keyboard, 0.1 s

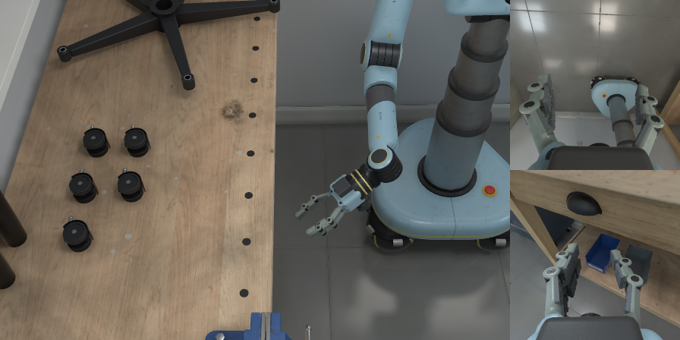R 45 1310 832, -81 41 -42, -47 -1 88, 45. L 769 1158 722, 0 100 1, -100 0 3, 104. Camera 1362, -5 80 60, 100 6 0

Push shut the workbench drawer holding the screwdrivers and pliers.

R> d1
